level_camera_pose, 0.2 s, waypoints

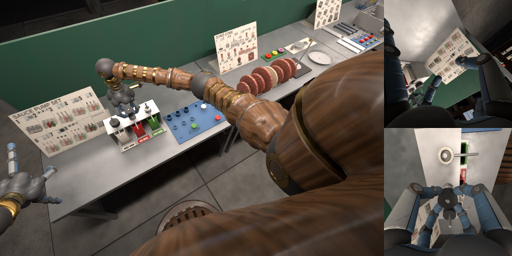R -352 744 564, 0 100 0, -30 0 -95, 45, tips 0 -33 179, 32 0 179, 0 32 179, -33 0 179. L -638 692 191, -38 66 65, -86 0 -50, 57, tips 0 39 179, 146 0 158, 0 -38 179, -145 0 158. Base. Camera 1773, 0 86 52, 100 0 0
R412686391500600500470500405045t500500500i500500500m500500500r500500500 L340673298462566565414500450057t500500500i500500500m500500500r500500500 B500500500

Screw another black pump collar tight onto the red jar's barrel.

R412686391500600500470500405031t500511496i487500494m500482492r517500492 L340673298462566565414500450058r499500500
